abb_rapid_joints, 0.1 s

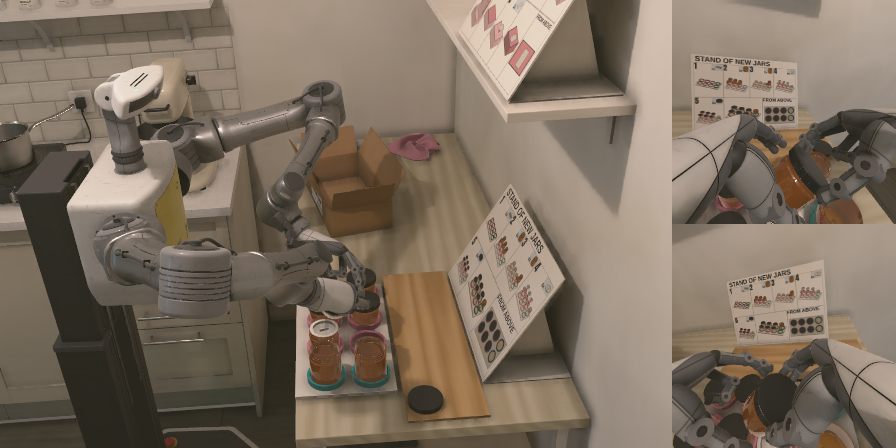R joints 103 80 -111 133 -129 24 -56, 481 -127 179, -9 70 -71, 98 -6 -18, 65, tips 12 11 134, 26 92 135, 7 92 135, -12 47 60. L joints 94 40 -84 131 -143 71 -33, 476 -84 173, 8 -64 -77, -99 -13 0, 93, tips 10 4 134, 26 -106 136, 7 -106 135, -11 -44 71. Torso joints 717. Base. Camera 539 -1391 1101, -3 86 -50, 100 1 -5
T_ROB_R: MoveAbsJ [103.1,79.5,-110.9,132.5,-128.9,23.8,-55.9], vmax, fine, tool0;
T_ROB_R: g_MoveTo 65.2;
T_ROB_R: Set_thumb [12.1,10.8,133.8];
T_ROB_R: Set_index [26.3,92.2,135.4];
T_ROB_R: Set_middle [7.1,92.3,135.4];
T_ROB_R: Set_ring [-11.6,47.1,59.9];
T_ROB_L: MoveAbsJ [93.6,39.5,-84.4,131.2,-143.0,71.4,-33.2], vmax, fine, tool0;
T_ROB_L: g_MoveTo 93.3;
T_ROB_L: Set_thumb [9.7,3.7,133.9];
T_ROB_L: Set_index [25.9,-105.8,135.8];
T_ROB_L: Set_middle [7.1,-105.7,135.5];
T_ROB_L: Set_ring [-10.7,-43.9,70.9];
Set_torso [717.2];
Set_base [0.0,0.0,0.0];

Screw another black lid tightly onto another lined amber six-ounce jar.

T_ROB_R: MoveAbsJ [102.5,79.9,-110.7,132.4,-129.5,23.0,-55.9], vmax, fine, tool0;
T_ROB_R: g_MoveTo 50.3;
T_ROB_R: Set_thumb [12.1,48.8,125.8];
T_ROB_R: Set_index [23.8,71.8,133.4];
T_ROB_R: Set_middle [6.9,73.2,131.9];
T_ROB_R: Set_ring [-11.6,47.1,60.0];
T_ROB_L: MoveAbsJ [91.8,36.3,-85.3,128.9,-145.7,72.4,-32.7], vmax, fine, tool0;
T_ROB_L: g_MoveTo 93.6;
T_ROB_L: Set_thumb [9.9,3.7,133.9];
T_ROB_L: Set_index [25.3,-105.2,135.8];
T_ROB_L: Set_middle [6.4,-106.4,135.5];
T_ROB_L: Set_ring [-10.7,-43.9,71.0];
Set_base [0.1,0.0,0.0];
